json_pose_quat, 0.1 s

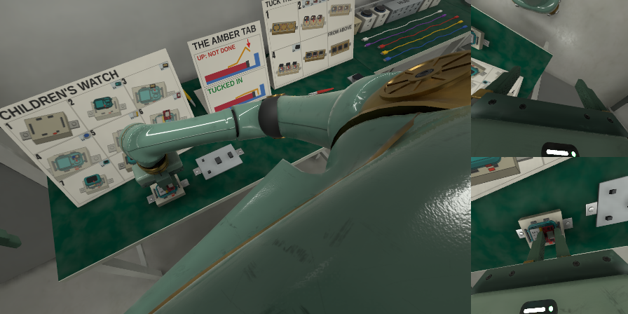R 412 -106 42, 0 0 -100, -30 -95 0, 20. L 411 221 237, 0 0 -100, 0 100 0, 110. Base. Camera 91 -49 629, 36 -37 -86, -72 -70 0
{"right": {"position": [0.412, -0.106, 0.042], "rotation": [0.002, 0.989, -0.151, 0.001], "gripper": 0.020}, "left": {"position": [0.411, 0.221, 0.237], "rotation": [0.000, 0.000, -1.000, 0.000], "gripper": 0.110}, "base": [0.000, 0.000, 0.000]}

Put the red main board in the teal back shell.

{"right": {"position": [0.413, -0.106, 0.040], "gripper": 0.016}}
